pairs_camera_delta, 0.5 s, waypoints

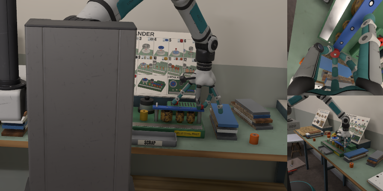R 228 38 1773, -5 95 31, 39 -26 88, 22, tips 0 -19 146, 100 -33 140, 11 16 146, -12 15 147, -89 -29 145. Base. Camera 646, 5 -95 -31

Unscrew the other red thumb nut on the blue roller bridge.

position x=+1 y=+0 z=+0 rotation rx=+3.4 ry=-55.1 rz=-17.8 grip=-15 thumb thumb_x=+0 thumb_y=+15 thumb_z=-8 index index_x=+1 index_y=+0 index_z=+0 middle middle_x=-7 middle_y=-11 middle_z=-7 ring ring_x=+11 ring_y=-11 ring_z=-8 little little_x=+0 little_y=+0 little_z=+0 | base forward=+0 left=+0 turn_left=+0.0
